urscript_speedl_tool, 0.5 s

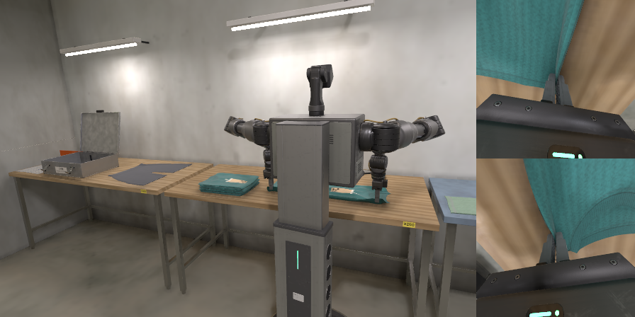R 703 617 1517, 2 100 3, 48 -4 87, 5. L 174 617 1810, 2 100 3, -48 4 -87, 5. Base. Camera 646, -1 23 97, 100 6 0

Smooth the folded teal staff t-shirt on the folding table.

speedl(in_tool([-0.001, 0.000, 0.001, 0.00, 0.00, 0.00]), a=5) # right
rq_move(193) # right
speedl(in_tool([0.000, 0.000, 0.001, 0.00, 0.00, 0.00]), a=5) # left
rq_move(193) # left
set_base([0.000, 0.000, 0.000])
